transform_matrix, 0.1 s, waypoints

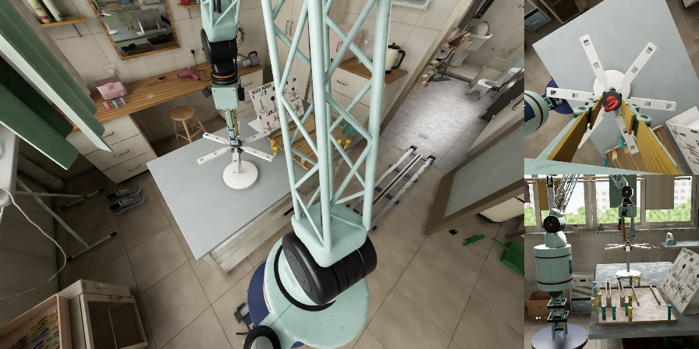R 600 -127 1132, -1 0 -100, 80 -59 0, 50. Base. Camera 39 163 1643, 48 -38 -79, -62 -78 0
matrix: 0.594 0.804 -0.007 0.600 0.804 -0.594 -0.005 -0.127 -0.008 -0.003 -1.000 1.132; gripper: 0.050
base: 0.000 0.000 0.000

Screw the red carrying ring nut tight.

matrix: -0.008 1.000 -0.003 0.599 1.000 0.008 -0.008 -0.127 -0.007 -0.003 -1.000 1.132
base: 0.000 -0.001 0.000
